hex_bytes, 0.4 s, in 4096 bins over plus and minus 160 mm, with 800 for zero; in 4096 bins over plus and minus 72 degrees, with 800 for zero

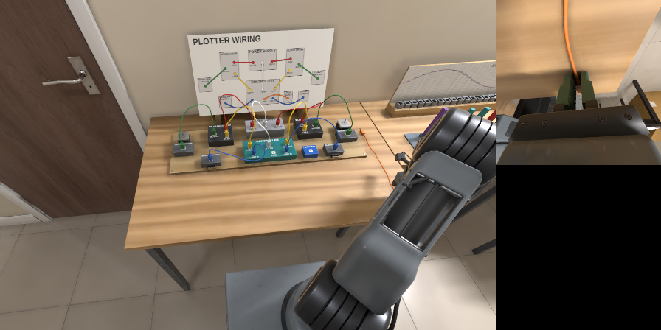R 505 675 398, 3 98 -20, 98 1 19, 13. Base. Head -7 52. Camera 693, 0 78 62, 100 0 0

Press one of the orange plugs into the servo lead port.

7F47F97DC800800800FFF800800800800800
